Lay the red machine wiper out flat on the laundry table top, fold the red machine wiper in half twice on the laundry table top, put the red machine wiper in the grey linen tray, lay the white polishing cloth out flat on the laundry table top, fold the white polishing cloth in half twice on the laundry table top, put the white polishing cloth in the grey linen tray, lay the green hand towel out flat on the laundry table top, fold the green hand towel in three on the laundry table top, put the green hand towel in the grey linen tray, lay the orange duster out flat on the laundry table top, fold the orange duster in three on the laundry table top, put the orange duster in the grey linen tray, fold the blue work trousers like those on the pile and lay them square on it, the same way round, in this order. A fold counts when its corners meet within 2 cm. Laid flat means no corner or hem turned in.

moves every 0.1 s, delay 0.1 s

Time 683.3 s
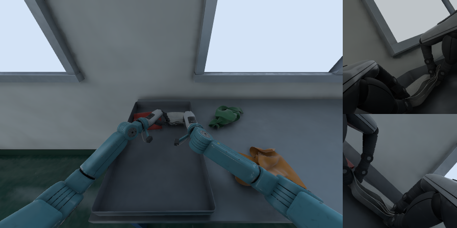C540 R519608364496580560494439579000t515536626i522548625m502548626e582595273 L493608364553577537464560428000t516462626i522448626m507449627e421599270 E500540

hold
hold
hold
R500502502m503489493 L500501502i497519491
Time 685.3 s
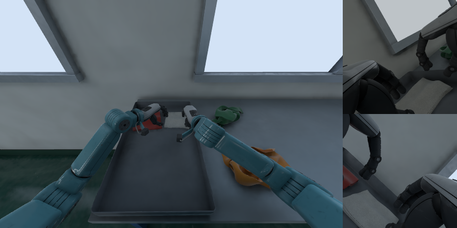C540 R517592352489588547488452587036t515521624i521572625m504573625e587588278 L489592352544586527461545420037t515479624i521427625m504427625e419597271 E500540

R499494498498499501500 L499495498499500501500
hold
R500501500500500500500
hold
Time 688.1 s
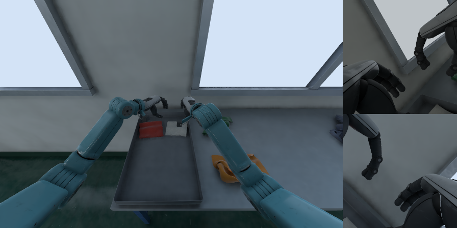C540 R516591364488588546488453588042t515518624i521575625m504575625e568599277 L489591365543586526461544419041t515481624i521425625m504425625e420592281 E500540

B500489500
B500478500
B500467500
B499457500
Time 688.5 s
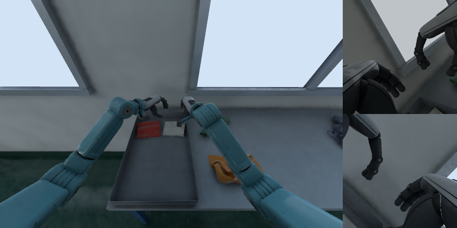C540 R516591364489588546488453588042t515518624i521575625m504575625e567599276 L489591365544586526461544419041t515481624i521425625m504425625e419592281 E500540

B499449500
B500443499
B500439499
B499436500
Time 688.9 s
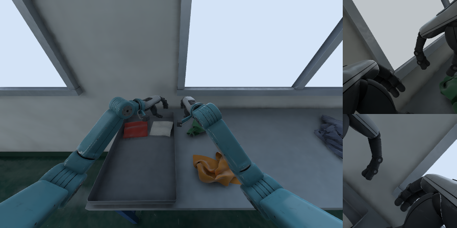C540 R516591364488588546488453588042t515518624i521575625m504575625e565599277 L489591365543586526461544419041t515481624i521425625m504425625e417592281 E500540

B499435500
B500435500
L500500500 B500438500
B499442500
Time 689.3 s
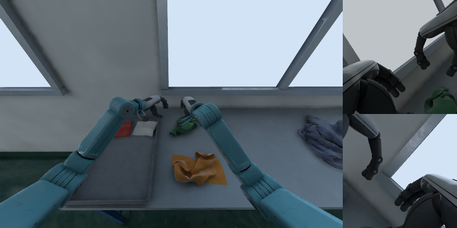C540 R516591364488588546488453588042t515518624i521575625m504575625e568599276 L489591365543586526461544419041t515481624i521425625m504425625e420592280 E500540

B499449499
B500457499
B500465500
B500475500
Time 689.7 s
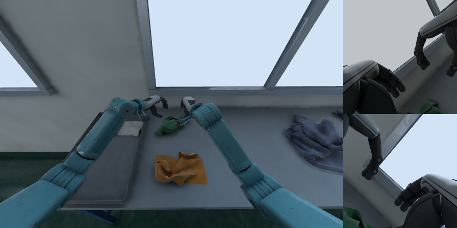C540 R516591364488588546488453588042t515518624i521575625m504575625e568599276 L489591365543586526461544419041t515481624i521425625m504425625e420592280 E500540

B500486500
hold
hold
hold
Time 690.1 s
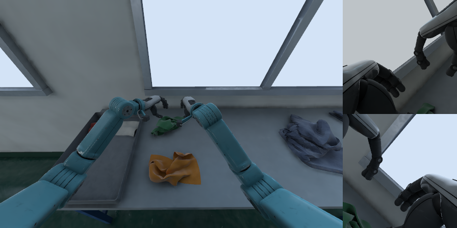C540 R516591364488588546488453588042t515518624i521575625m504575625e568599276 L489591365543586526461544419041t515481624i521425625m504425625e420592280 E500540

hold
hold
hold
hold
hold
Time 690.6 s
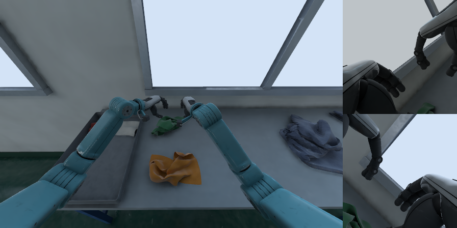C540 R516591364488588546488453588042t515518624i521575625m504575625e568599277 L489591365543586526461544419041t515481624i521425625m504425625e420592280 E500540

R500499500 L500499500
Re499504504 Le500504503
R500499500e499508507 L500499500e499508506
Re498511509 Le499511508
Re498511511 Le499512509
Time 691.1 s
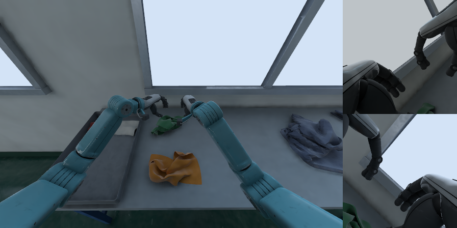C540 R516587363488588546488453588042t515518624i521575625m504575625e568598277 L489587364543586526461544419041t515481624i521425625m504425625e420591281 E500540

Re497512512 L500498500e500513510
Re497513513 Le500514511
R500499500e497513514 Le500514512
Re496513515 Le499514512
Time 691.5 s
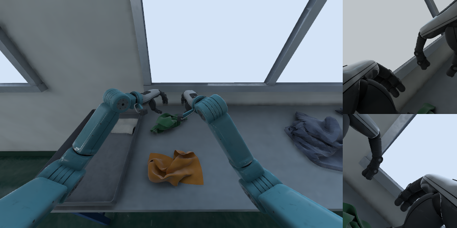C540 R516580360488588546488453588042t515518624i521575625m504575625e567595279 L489580361543586526461544419041t515481624i521425625m504425625e420588282 E500540

Re496513515 Le500514513
Re496513516 L500500500e500514513
R500500500e496511515 Le500512512
Re496509512 Le500510511
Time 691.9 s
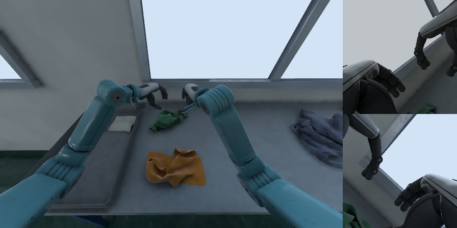C540 R516570356488588546488453587042t515518624i521575625m504575625e565591282 L489570357543586526461544419041t515481624i521425625m504425625e420585284 E500540

R500500500e497507510 L500500500e500508508
R500501500e498506507 Le500507506
Re498504504 L500501500
hold
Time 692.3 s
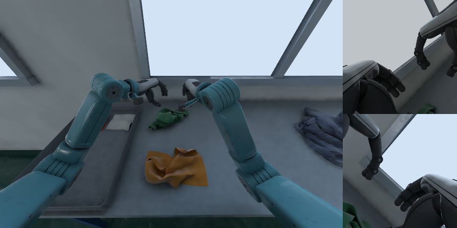C540 R516565354488588546488453587042t515518624i521575625m504575625e564590284 L489566355543586526461544419041t515481624i521425625m504425625e420583285 E500540

hold
hold
hold
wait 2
R503507506501499501500e512501499 L494504503495495499500
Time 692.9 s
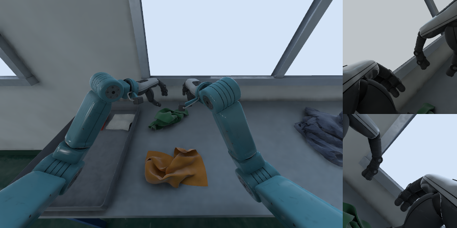C540 R516565354488588546488453587042t515518624i521575625m504575625e564590284 L489566355543586526461544419041t515481624i521425625m504425625e420583285 E500540

R506513512501497502500m500501500e523501498 L489507506490491499500t500501500
R508516514501497502500e526500496 L487508508488489498500
R507515513502497502500e520502494 L487508507488488498500
R506515512502496502500 L486508506488488498500
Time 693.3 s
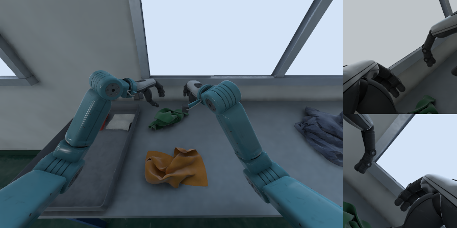C540 R518570359485587546486452586042t515518624i521575625m504576625e572590282 L485568357543588520473533410042t515482624i521425625m504425625e420582286 E500540

R507516513502496503500 L486509506488489499500
R508517514502497502500 L486509507488489499500
R508517513502497502500i500501500 L486509506488488498500i500499500m500499500
R507516513502497502500 L486508506488488498500
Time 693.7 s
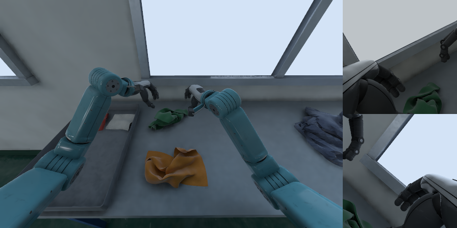C540 R521577364480585548483449584042t515518624i521575625m504576625e576592279 L479572359542590511489517402042t515482624i521425625m504425625e421581287 E500540

R507516514502497502500 L486509506488489499500
R507516514502497503500 L486509507488489499500
R507516514502497503500 L486509507488489498500t500501500
R507516514502497502500 L486508507488488498500
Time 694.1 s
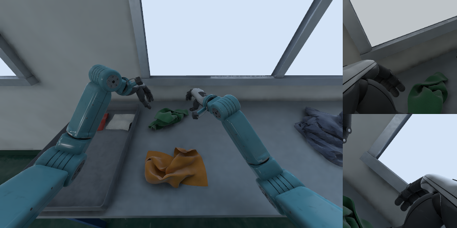C540 R524584370475583549481446582043t515518624i521576625m504576625e579594277 L473576362544590502506499400043t515482624i521424625m504424625e422578289 E500540

R506515514502497502500 L487509507488488498500
R503516512502497502500 L489511506489488496500
R501516510502497502500 L491512505490488494500
R501516509501497502500 L492514504491487493500
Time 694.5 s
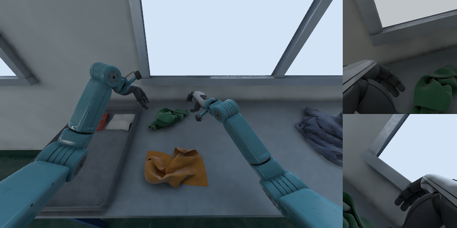C540 R526589375471581550480443580043t515518624i521576625m504576625e581594276 L468579364547588495520484403043t515482624i521424625m504424625e423577290 E500540

R501515510501498502500 L492513504491487492500
R501515510502498502500 L493513503491487492500
R500515509502498502500 L493513503491487492500
R502516510502498502500 L493514503491487492500
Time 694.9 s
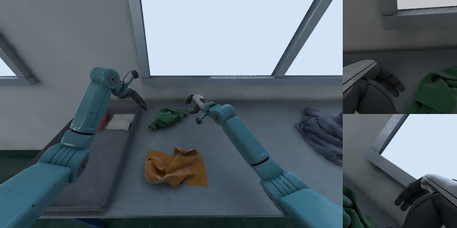C540 R526596380466579551478441578043t515518624i521576625m504576625e581593276 L465585366560580494537466413043t515482624i521424625m504424625e425579289 E500540

R501516510502497502500 L493514503492487492500
R501516510 L494513503492488493500
R500516510501498502500 L493513502491488493500e497501499
R500516511502497502500 L493513502491487492500e493500499
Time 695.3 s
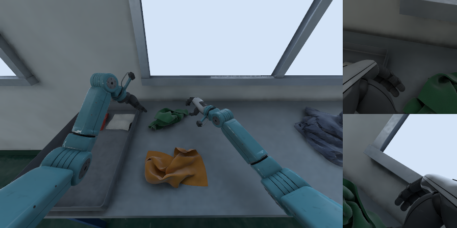C540 R526602384463577551477439576043t515518624i521576625m504576625e582592277 L463590367568573496546453425043t515482624i521424625m504424625e426581289 E500540

R501516511502497502500 L492513503491487492500e495501498
R501517510501497502500 L493514503491487492500e500502499
R501516509501498502500 L494513503492488493500
R502510506 L496508502495492495500
